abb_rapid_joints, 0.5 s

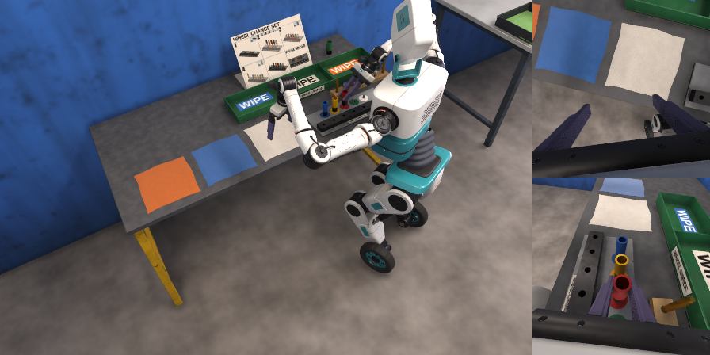R joints 110 59 -111 137 -101 37 20, 389 -54 894, 31 63 -71, 89 -45 0, 29. L joints 120 76 -88 105 -80 108 -149, 414 410 1019, 21 0 -98, 0 -100 0, 128. Torso joints 254. Base. Camera -493 1416 2264, 47 -46 -76, -76 -64 -8
T_ROB_R: MoveAbsJ [109.5,59.5,-111.4,137.4,-100.8,36.6,20.5], vmax, fine, tool0;
T_ROB_R: g_MoveTo 29.1;
T_ROB_L: MoveAbsJ [120.3,76.1,-88.2,105.0,-80.3,107.8,-149.4], vmax, fine, tool0;
T_ROB_L: g_MoveTo 128.0;
Set_torso [254.0];
Set_base [0.0,0.0,0.0];

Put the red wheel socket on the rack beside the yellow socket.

T_ROB_R: MoveAbsJ [108.2,59.6,-111.8,137.6,-103.2,36.0,21.4], vmax, fine, tool0;
T_ROB_R: g_MoveTo 0.4;
Set_base [-0.1,-0.1,0.0];
